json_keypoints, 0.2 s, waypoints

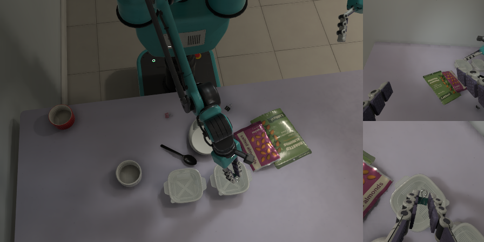R 727 75 859, 33 26 -91, 61 -79 0, 18. L 420 501 1084, 85 -23 -47, -6 -93 35, 116. Camera 992 -157 1980, -40 7 -92, 14 99 1
{"right": {"points": [687.8, 44.3, 968.2, 715.6, 90.4, 859.3, 738.9, 60.3, 859.2]}, "left": {"points": [318.1, 528.7, 1140.2, 416.4, 437.5, 1107.7, 424.2, 564.5, 1059.6]}}

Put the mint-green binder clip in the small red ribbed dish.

{"right": {"points": [593.6, -102.1, 981.0, 629.7, -71.1, 870.4, 638.8, -89.0, 870.2]}, "left": {"points": [318.6, 528.8, 1139.9, 416.9, 437.7, 1107.3, 424.6, 564.7, 1059.4]}}
